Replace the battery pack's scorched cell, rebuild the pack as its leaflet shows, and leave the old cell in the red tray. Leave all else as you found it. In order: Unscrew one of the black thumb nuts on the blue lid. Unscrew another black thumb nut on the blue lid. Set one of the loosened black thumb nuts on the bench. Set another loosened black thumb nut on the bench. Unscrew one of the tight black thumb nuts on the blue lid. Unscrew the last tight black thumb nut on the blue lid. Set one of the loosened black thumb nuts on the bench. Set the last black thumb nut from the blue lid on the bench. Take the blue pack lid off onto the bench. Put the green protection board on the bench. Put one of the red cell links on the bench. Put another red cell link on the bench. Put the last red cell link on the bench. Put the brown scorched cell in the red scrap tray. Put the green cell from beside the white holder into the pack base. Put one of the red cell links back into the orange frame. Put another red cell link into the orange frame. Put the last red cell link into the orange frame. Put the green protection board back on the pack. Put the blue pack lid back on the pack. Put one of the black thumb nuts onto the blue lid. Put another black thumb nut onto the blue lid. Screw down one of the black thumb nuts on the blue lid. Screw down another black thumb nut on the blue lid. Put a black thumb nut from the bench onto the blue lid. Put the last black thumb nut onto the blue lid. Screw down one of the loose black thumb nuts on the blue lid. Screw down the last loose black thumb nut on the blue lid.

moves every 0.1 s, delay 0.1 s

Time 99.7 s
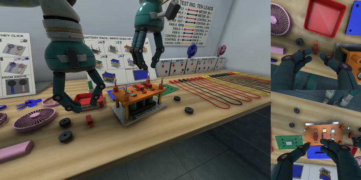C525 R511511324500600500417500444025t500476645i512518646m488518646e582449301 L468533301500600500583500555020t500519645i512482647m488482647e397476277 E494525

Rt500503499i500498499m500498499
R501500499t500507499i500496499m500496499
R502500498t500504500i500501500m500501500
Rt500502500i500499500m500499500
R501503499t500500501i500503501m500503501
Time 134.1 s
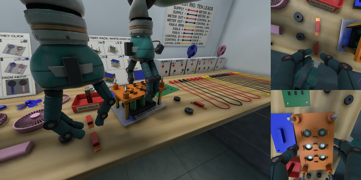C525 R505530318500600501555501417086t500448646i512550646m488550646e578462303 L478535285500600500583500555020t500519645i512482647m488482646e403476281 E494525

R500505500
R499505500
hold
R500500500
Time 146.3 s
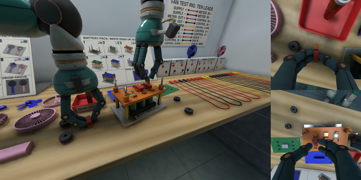C525 R512516323500600500420500440020t500480645i512517646m488517647e584453301 L467545301500600500583500556011t500514646i512486647m488487647e397481276 E494525

R522492530500464500500e509497497 L501481499t500496498i500503499m500503499
R527500535500456500500t500499500 L503471500t500491496i500506497m500506497
R528503536500454500500i500501500 L503467501t500486495i500508496m500509496
R528510537500452500500 L505460502i500508496
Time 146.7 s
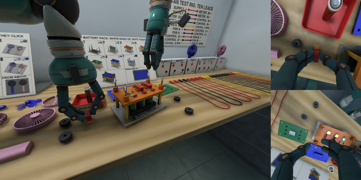C525 R522512335499600500462499408028t500477645i512522647m488522647e588454299 L468536301500600500583500555009t500514645i512488647m488488647e397475277 E494525

R528518536501452500500 L507454503i500509496
R527529533501454500500 L516455508m500509496e517473513
R524538530501458499500 L528462515
R519538524501466499500 L541474519
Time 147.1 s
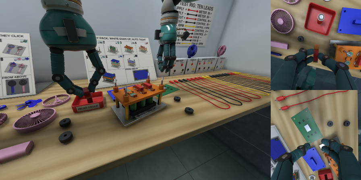C525 R533522350499600499528499404029t500476645i512523647m488522647e588461300 L473518303500600500583500556008t500513645i512488647m488488646e404465282 E494525

R513529517501477500500 L549487519
R506517509501487500500 L546497516
R502507503 L537500513
L524507509
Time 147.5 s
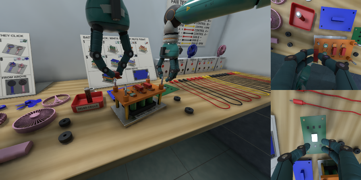C525 R538532356500600500555500417029t500476645i512523647m488522647e587466300 L492513311500600499583500555008t500513645i512488647m488488646e422463290 E494525

R500500500500500500500 L513514505501501500500
L505521502
R499500500 L501522501
L499516500
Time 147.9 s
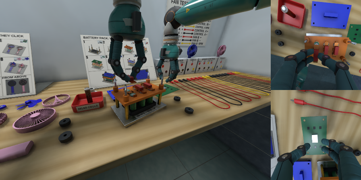C525 R538532357500600500555500417029t500476645i512523647m488522647e587466301 L497519313500600500584500555008t500513645i512488647m488488646e426467291 E494525

L499507500
L500502500
hold
hold
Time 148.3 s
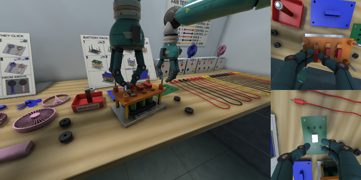C525 R538532357500600500555500417029t500476645i512523647m488522647e587466301 L497522313500600500584500555008t500513645i512488647m488488646e426468291 E494525

Rt500497501i500503501m500504501
Rt500483505i500516504m500517504
Rt500465504i500534504m500534504
Rt500458500i500544500m500544500
Rt500465495i500534496m500534496
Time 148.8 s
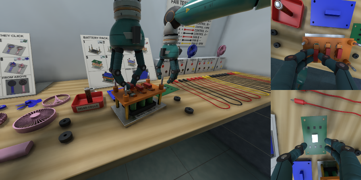C525 R538532357500600500555500417076t500453651i512545651m488546651e587466301 L497522313500600500584500555008t500513645i512488647m488488646e426469291 E494525

Ri500521495m500521495
Rt500491497
hold
hold
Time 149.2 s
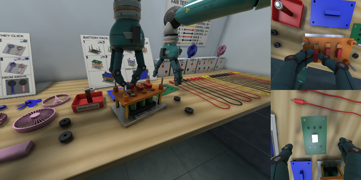C525 R538532357500600500555500417126t500426646i512573647m488573647e587466301 L497522313500600500584500555008t500513645i512488647m488488646e426468291 E494525

Rt500501500i500499500m500499500 L500501500501499499500
Rt500512500i500491500m500491500 L499504501509499496500
Rt500512500i500488500m500488500 L498508502517499492500
Rt500511500i500489500m500489500 L497509499517499491500
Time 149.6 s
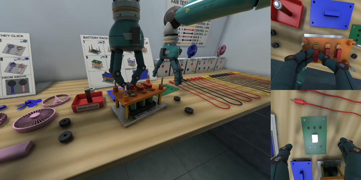C525 R538532356500600500555500417119t500432646i512568647m488568647e587466300 L497523313504599509583492555008t500513645i512488647m488488646e420470289 E494525

Rt500507500i500489500m500489500 L497507497511500492500
Rt500506500i500489500m500489500 L500504498505500495500
Rt500505500i500489500m500489500 L502503498
Rt500506500i500489500m500489500 L502503498i500510496m500507498
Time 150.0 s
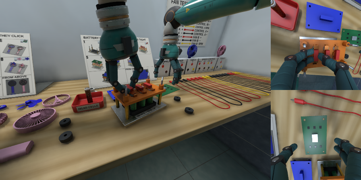C525 R538532357500600500555500417095t500442646i512554647m488554647e587466301 L497525313513596524581476553008t500513646i512488647m488489645e415472287 E494525

Rt500507499i500489495m500489496 L502503498499500500500
Rt500508499i500489491m500489492 L500502500495501497500
Rt500508500i500487485m500487486 L499503501491502494500
Rt500508496i500488488m500488487 L498503502493501496500
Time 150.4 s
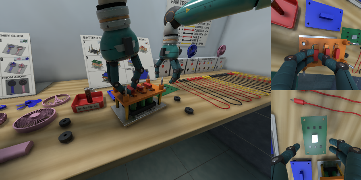C525 R538532356500600500555500417072t500450645i512539641m488539641e587466301 L497526312516597519581476554008t500513646i512488647m488488646e413474287 E494525

Rt500509493i500489493m500489492 L497502500
Rt500509490i500490498m500490497 L498501499499500501500
Rt500512487i500494499m500494499 L498501499497500504500
Rt500511490i500496499m500496499 L501501501493500510500
